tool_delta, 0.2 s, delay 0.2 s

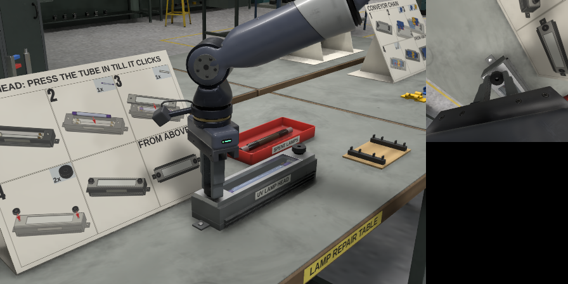R -2 397 779, 0 100 0, -42 0 91, 29. Base. Camera 1316, 0 37 93, 100 0 0

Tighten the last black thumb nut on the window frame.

R500500500500500501517 B500500500
